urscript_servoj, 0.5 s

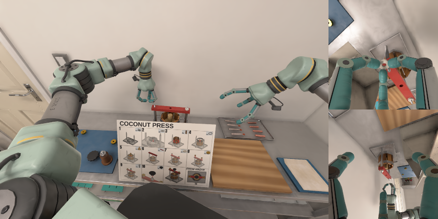R joints 90 23 -74 61 -101 99 38, 629 -63 284, 0 56 -83, -86 42 28, 130, tips 0 -73 147, 63 36 147, -63 36 147. L joints 98 48 -96 76 -121 111 9, 571 368 220, 0 1 -100, 95 30 0, 17, tips 0 19 132, 14 -8 132, -13 -8 132. Torso joints 441. Base. Head 26 40. Camera 104 38 636, 69 33 -65, 44 -90 0
servoj([1.5679, 0.4049, -1.2997, 1.0580, -1.7676, 1.7266, 0.6561]) # right
rq_move(22) # right
set_thumb([0.000, -0.073, 0.147]) # right
set_index([0.063, 0.036, 0.147]) # right
set_middle([-0.063, 0.036, 0.147]) # right
servoj([1.7132, 0.8388, -1.6771, 1.3252, -2.1172, 1.9384, 0.1591]) # left
rq_move(224) # left
set_thumb([0.000, 0.019, 0.132]) # left
set_index([0.014, -0.008, 0.132]) # left
set_middle([-0.013, -0.008, 0.132]) # left
set_torso([0.441])
set_base([0.000, 0.000, 0.0000])
set_head([0.4511, 0.6997])

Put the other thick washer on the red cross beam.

servoj([1.5678, 0.4062, -1.2990, 1.0611, -1.7679, 1.7259, 0.6581]) # right
rq_move(23) # right
set_thumb([0.000, -0.073, 0.146]) # right
set_middle([-0.063, 0.037, 0.147]) # right
servoj([1.6883, 0.7815, -1.6570, 1.3504, -2.1217, 1.9282, 0.2557]) # left
rq_move(251) # left
set_thumb([0.000, 0.016, 0.130]) # left
set_index([0.010, -0.005, 0.130]) # left
set_middle([-0.009, -0.005, 0.129]) # left
set_base([0.000, 0.000, -0.0001])
